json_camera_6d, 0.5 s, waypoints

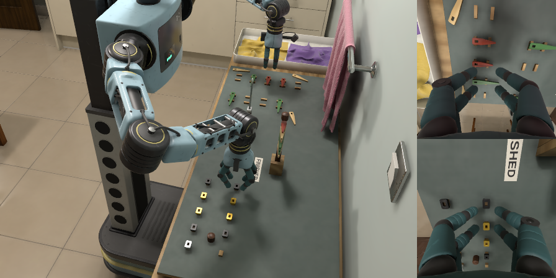R 84 125 1238, -1 75 66, 98 15 -16, 27, tips 19 -22 131, 19 21 131, -19 21 131, -19 -21 131. L 246 -305 1655, -2 75 66, -15 65 -75, 30, tips 19 23 131, 19 -23 131, -19 -24 131, -19 24 131. Base. Camera 976, 2 -75 -66
{"right": {"position": [0.084, 0.125, 1.238], "rotation": [0.220, -0.639, 0.737, 0.976, 0.155, -0.156], "gripper": 0.027, "thumb": [0.019, -0.022, 0.131], "index": [0.019, 0.021, 0.131], "middle": [-0.019, 0.021, 0.131], "ring": [-0.019, -0.021, 0.131]}, "left": {"position": [0.246, -0.305, 1.655], "rotation": [0.988, 0.116, -0.103, -0.154, 0.647, -0.746], "gripper": 0.030, "thumb": [0.019, 0.023, 0.131], "index": [0.019, -0.023, 0.131], "middle": [-0.019, -0.024, 0.131], "ring": [-0.019, 0.024, 0.131]}, "base": [0.000, 0.000, 0.000]}

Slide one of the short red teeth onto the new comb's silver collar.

{"right": {"position": [0.084, 0.131, 1.240], "rotation": [0.219, -0.638, 0.738, 0.976, 0.152, -0.159], "gripper": 0.027, "thumb": [0.019, -0.022, 0.131], "index": [0.019, 0.021, 0.131], "middle": [-0.019, 0.021, 0.130], "ring": [-0.019, -0.021, 0.130]}, "left": {"position": [0.243, -0.288, 1.660], "rotation": [0.895, -0.283, 0.346, 0.447, 0.594, -0.669], "gripper": 0.028, "thumb": [0.019, 0.022, 0.131], "index": [0.019, -0.023, 0.131], "middle": [-0.019, -0.022, 0.131], "ring": [-0.019, 0.022, 0.131]}, "base": [0.000, 0.000, 0.000]}
